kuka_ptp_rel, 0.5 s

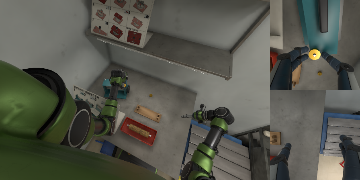R joints 12 6 97 41 -106 75, 518 -240 1029, 17 0 -98, 17 -98 3, 126, tips 0 -75 146, 12 74 147, -12 74 147. L joints 18 9 92 8 -61 168, 571 368 1021, 0 0 -100, 99 13 0, 34, tips 0 26 146, 12 -26 147, -12 -25 147. Torso joints 842. Base. Head 26 57. Camera 97 31 1834, 49 24 -84, 44 -90 0

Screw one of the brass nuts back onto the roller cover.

L: GRIP(9.1)
L: SET_thumb({thumb_x 0.0, thumb_y -11.9, thumb_z -2.5})
L: SET_index({index_x 0.0, index_y 10.8, index_z -1.9})
L: SET_middle({middle_x 0.0, middle_y 9.9, middle_z -1.4})
